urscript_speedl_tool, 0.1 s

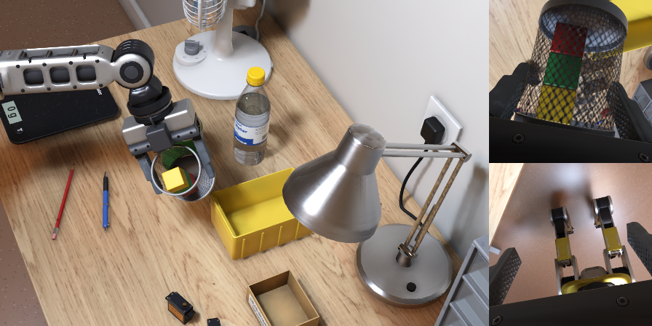R -229 804 288, 0 100 0, -32 0 -95, 110. L -42 1009 849, 37 87 -31, 93 -35 12, 79. Camera 1176, 4 75 66, 100 -6 0

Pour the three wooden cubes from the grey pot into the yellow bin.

speedl(in_tool([0.000, 0.000, 0.000, 0.00, 0.00, 0.00]), a=5) # right
rq_move(0) # right
speedl(in_tool([0.075, 0.118, 0.048, -0.25, 0.54, 0.41]), a=5) # left
rq_move(96) # left
